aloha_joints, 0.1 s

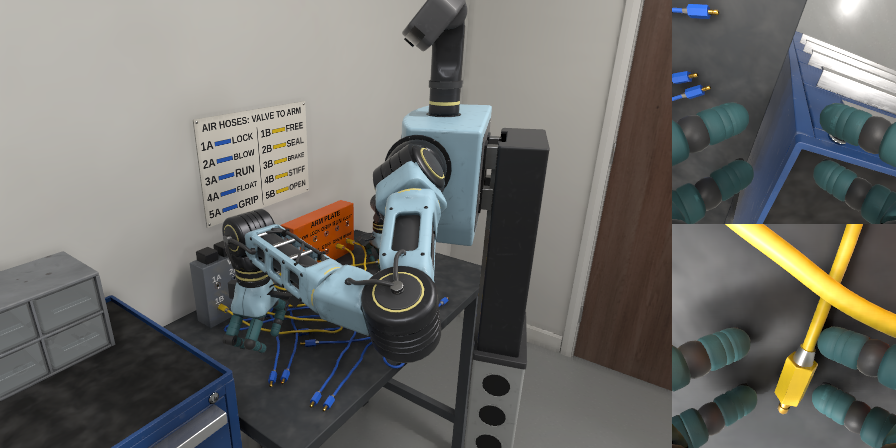R joints -5 80 -45 105 59 -47 75, 281 -413 813, 0 -1 -100, 72 -69 1, 32, tips 19 -24 109, 19 24 109, -19 24 109, -19 -23 109. L joints -39 64 33 135 69 -97 -62, 303 371 1030, 0 0 -100, 0 100 0, 34, tips 19 25 110, 19 -25 109, -19 -25 109, -19 25 110. Torso joints 832. Base. Camera -79 995 1549, 32 -87 -37, -94 -34 -2
[-0.688, 1.120, 0.570, 2.353, 1.207, -1.694, -1.080, 0.30, 0.019, 0.025, 0.110, 0.019, -0.025, 0.109, -0.019, -0.025, 0.109, -0.019, 0.025, 0.110, -0.079, 1.391, -0.788, 1.837, 1.036, -0.827, 1.312, 0.29, 0.019, -0.024, 0.109, 0.019, 0.024, 0.109, -0.019, 0.024, 0.109, -0.019, -0.023, 0.109, 0.832, 0.000, 0.000, 0.000]

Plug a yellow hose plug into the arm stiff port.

[-0.686, 1.122, 0.570, 2.353, 1.209, -1.694, -1.078, 0.31, 0.019, 0.026, 0.110, 0.019, -0.025, 0.109, -0.019, -0.026, 0.110, -0.019, 0.026, 0.110, -0.076, 1.362, -0.787, 1.850, 1.000, -0.862, 1.394, 0.30, 0.019, -0.026, 0.110, 0.019, 0.023, 0.109, -0.019, 0.024, 0.109, -0.019, -0.023, 0.109, 0.831, 0.000, 0.000, 0.000]
